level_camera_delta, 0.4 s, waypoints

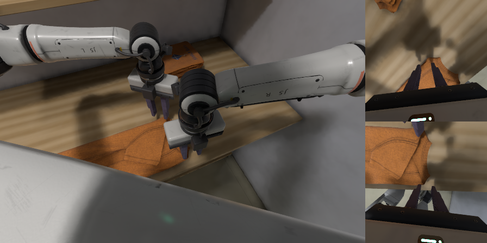R 26 449 177, 0 100 0, 96 0 29, 34. L -80 448 322, 0 100 -1, 96 0 -28, 35. Base. Head 14 57. Camera 1287, 0 84 54, 100 0 0

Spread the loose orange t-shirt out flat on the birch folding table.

R478519500500491501500 L507520499500444500500 B500500500 E500499
